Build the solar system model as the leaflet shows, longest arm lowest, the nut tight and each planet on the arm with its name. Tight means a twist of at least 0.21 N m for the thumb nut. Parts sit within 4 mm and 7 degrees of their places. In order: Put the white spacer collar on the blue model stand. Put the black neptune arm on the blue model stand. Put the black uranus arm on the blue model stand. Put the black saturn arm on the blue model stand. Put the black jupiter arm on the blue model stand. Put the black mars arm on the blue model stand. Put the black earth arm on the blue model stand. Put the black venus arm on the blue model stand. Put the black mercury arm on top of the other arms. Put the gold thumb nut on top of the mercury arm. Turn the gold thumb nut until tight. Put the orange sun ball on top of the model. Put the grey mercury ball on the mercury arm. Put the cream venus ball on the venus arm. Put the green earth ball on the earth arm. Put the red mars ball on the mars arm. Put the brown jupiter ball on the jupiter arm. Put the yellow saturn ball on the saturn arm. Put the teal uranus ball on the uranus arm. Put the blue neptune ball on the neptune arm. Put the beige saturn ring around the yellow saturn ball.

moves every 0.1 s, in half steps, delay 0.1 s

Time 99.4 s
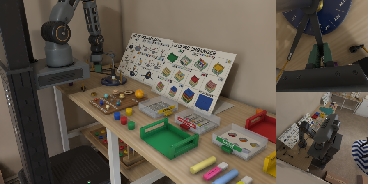C521 R440611628500600500502500400012e427479612

hold
hold
R500500500501498502514
hold
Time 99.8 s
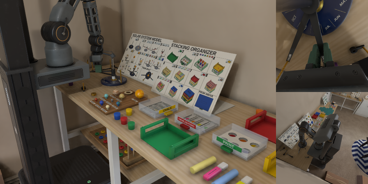C521 R440611628500600500503500400012e428479612

R498500501500500500500
hold
R500500500
hold
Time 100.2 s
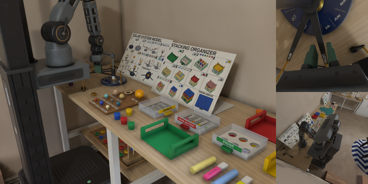C521 R440611628500600500503500400026e427479612

hold
hold
R500490500
R502478499500500500505
R503462501
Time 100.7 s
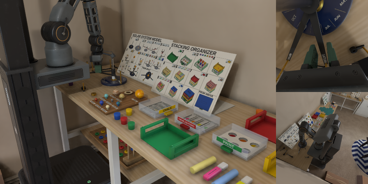C521 R440609628500600500503500400026e426477611

R501452502
R501438502
R501428504500498500505
R501424510500498500497
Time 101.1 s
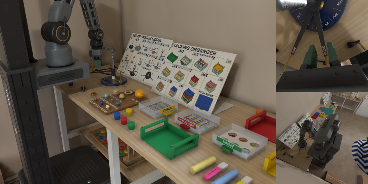C521 R440599629500600500503500400031e418470601

R501430523498494501500
R498452553498488501500
R497478583500482500500
R493496599500478500500
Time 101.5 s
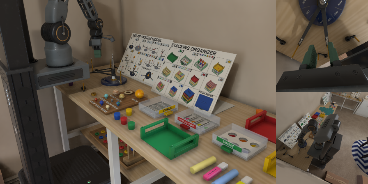C521 R440586639500600500511500401028e413468597

R492500601500478500500
R492502601500478500500
R494502600501478502500
R494500600503476501500
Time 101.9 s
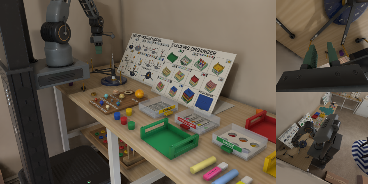C521 R438586660500600499527499404028e414473610

R493502599502476499500
R492510595502478499500
R491524591500480500500
R490542583500482500500
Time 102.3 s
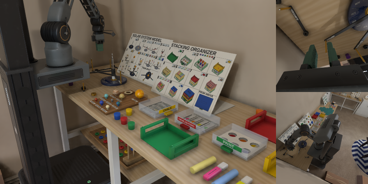C521 R436588679500600499542499409028e415480622

R490560574502484499500
R492570568502486499500
R494572561502486499500
R496574541501490502500
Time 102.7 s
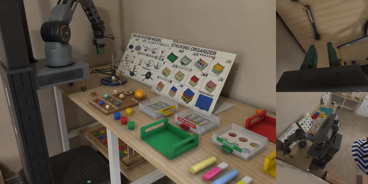C521 R435600693500600499550499414028e416494635

R496574522
R498564507502498499500
R498552501
R499538498
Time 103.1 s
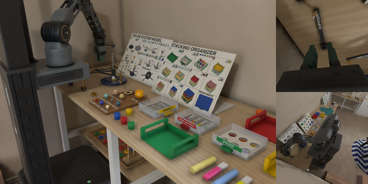C521 R434614697500600500554500416028e417503641

R499526498
R499520498
R500516500
R502516499
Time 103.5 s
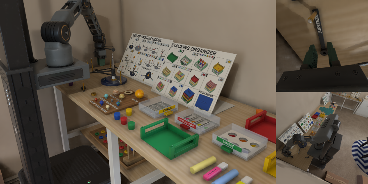C521 R434620697500600500554500416028e418506643

R502514499
R500510500
R500506500
hold
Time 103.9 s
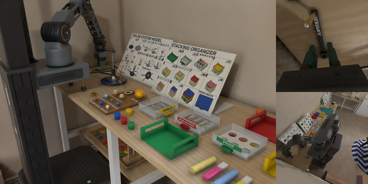C521 R434622697500600500554500416028e418508644

hold
hold
R500506500
R500514500
R502522499
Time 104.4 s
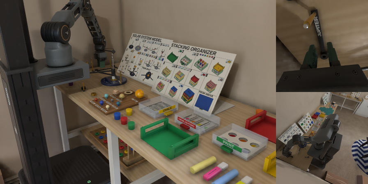C521 R434624697500600500554500416028e418509644

R502526499
R502524499
R500518500
hold
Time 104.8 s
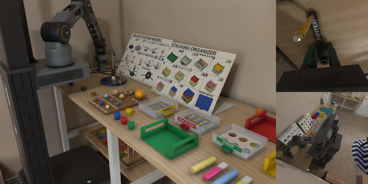C521 R434628697500600500554500416028e419513645

hold
hold
R500500500500500500472
hold
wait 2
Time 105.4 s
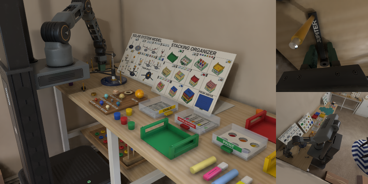C521 R434629697500600500554500416024e419513645

hold
hold
hold
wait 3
R500490500
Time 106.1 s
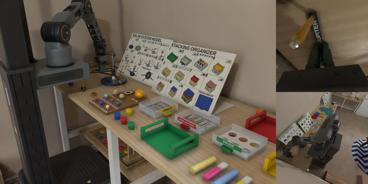C521 R434629697500600500554500416012e419513645

R499478498
R499462498
R499450498
R499438496
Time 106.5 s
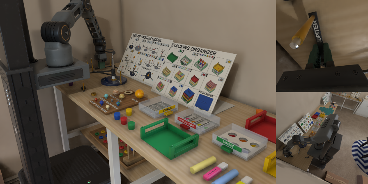C521 R434622696500600500554500416012e418507643

R503426495
R508418487500506500500
R515416474500510500500
R525420459498518501500
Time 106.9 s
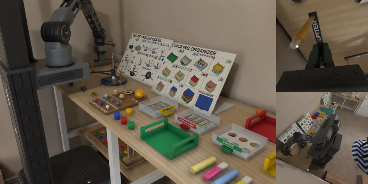C521 R435606694500600501551500414012e417495636

R533426446498524501500
R537428438498526501500
R535428437500526500500
R535428437500526500500
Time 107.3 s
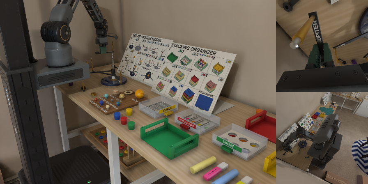C521 R442590682500600500535500406012e418483624

R534432435498526501500
R537440432498528501500
R538450427500528500500
R544472421500530500500
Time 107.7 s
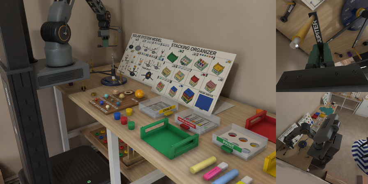C521 R450577667500600501516501401012e418474610

R549490415498532501500
R550502411498532501500
R548502412499532498500
R545502410499532498500
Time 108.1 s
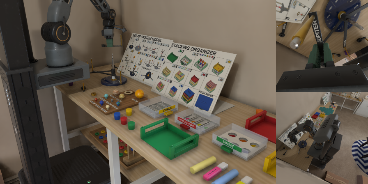C521 R460576649500600501493501400012e419470600

R546504412497532499500
R542504420498530501500
R537500430500526500500
R530498442499520498500
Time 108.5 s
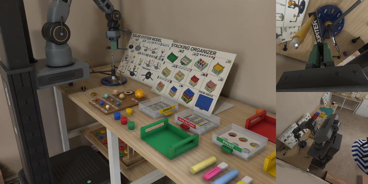C521 R469576631500600501470501405012e421468594

R525498454497516499500
R519500467498512501500
R514502477500510500500
R507508487
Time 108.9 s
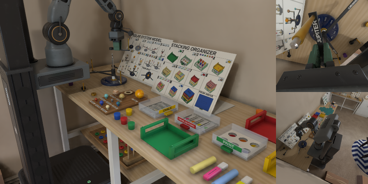C521 R472577625500600500463500407012e421468591

R503514497
R501516502
R499514503
R498508501
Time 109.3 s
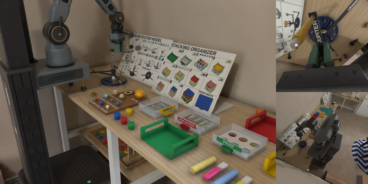C521 R473580625500600500462500407012e423469592

R500504500
R500502500
hold
hold
R500504500
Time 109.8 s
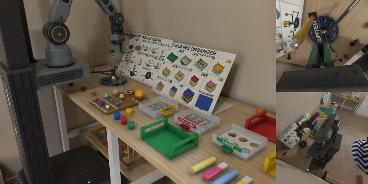C521 R473580625500600500462500407012e424469592

R500508500
R499512498
R499514498
R502520499
